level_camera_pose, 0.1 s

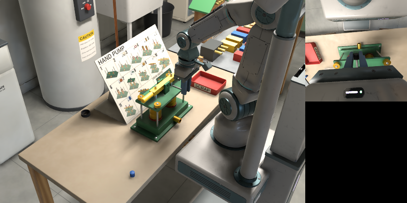R 130 781 1078, 1 100 0, -59 1 -81, 16. Base. Camera 965, 0 61 79, 100 0 0
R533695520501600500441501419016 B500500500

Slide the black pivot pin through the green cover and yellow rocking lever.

R530695517500600500441500419000
